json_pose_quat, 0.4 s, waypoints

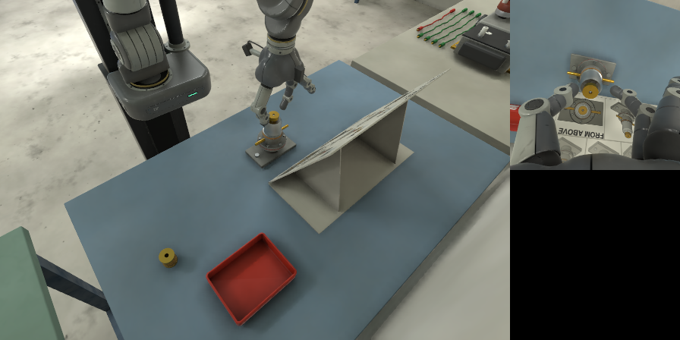R 450 203 149, -2 1 -100, -23 97 1, 56, tips 0 -41 176, 30 124 158, 0 38 178, -30 124 158. Camera 878 -164 631, -49 35 -80, 57 82 1
{"arm": {"position": [0.450, 0.203, 0.149], "rotation": [0.010, 0.115, -0.993, -0.006], "gripper": 0.056, "thumb": [0.000, -0.041, 0.176], "index": [0.030, 0.124, 0.158], "middle": [0.000, 0.038, 0.178], "ring": [-0.030, 0.124, 0.158]}}

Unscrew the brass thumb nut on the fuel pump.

{"arm": {"position": [0.454, 0.199, 0.147], "rotation": [-0.001, 0.027, -1.000, -0.001], "gripper": 0.045, "thumb": [0.000, -0.034, 0.176], "index": [0.030, 0.125, 0.157], "middle": [0.000, 0.032, 0.178]}}
